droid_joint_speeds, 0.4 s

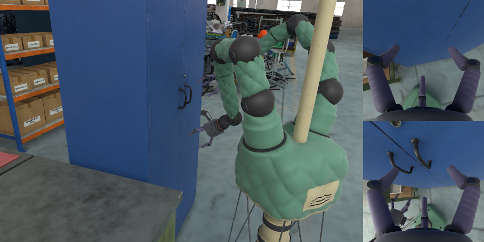R joints -8 33 16 92 72 26 58, 639 58 1100, 39 72 -57, 88 -48 0, 102. L joints -8 9 80 90 -127 64 6, 450 191 893, 64 45 -62, 73 -59 33, 102. Torso joints 305. Camera -716 849 1517, 83 -41 -37, -43 -90 3

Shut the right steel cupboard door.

done
